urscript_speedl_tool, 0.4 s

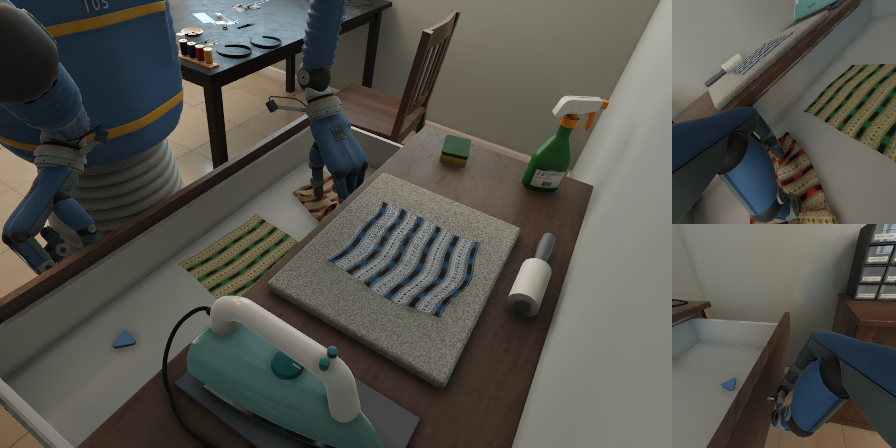R -455 683 586, 43 85 -31, -58 -1 -81, 14, tips 24 40 199, 30 87 200, 11 73 101, -19 69 90. L 42 704 905, 0 100 1, -58 -1 82, 52, tips 26 -21 198, 27 -130 200, 11 -70 120, -18 -65 106. Camera 730, 5 65 76, 100 -8 0

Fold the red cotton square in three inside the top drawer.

speedl(in_tool([0.000, 0.000, 0.000, 0.00, 0.00, 0.00]), a=5) # right
rq_move(255) # right
set_thumb([0.000, 0.000, 0.000]) # right
set_index([0.000, 0.000, 0.000]) # right
set_middle([0.000, 0.000, 0.000]) # right
set_ring([0.000, 0.000, 0.000]) # right
speedl(in_tool([-0.002, -0.001, 0.004, 0.00, 0.00, 0.00]), a=5) # left
rq_move(167) # left
set_thumb([0.000, 0.000, 0.000]) # left
set_index([0.000, 0.004, 0.000]) # left
set_middle([0.000, 0.000, 0.000]) # left
set_ring([0.000, 0.000, 0.000]) # left
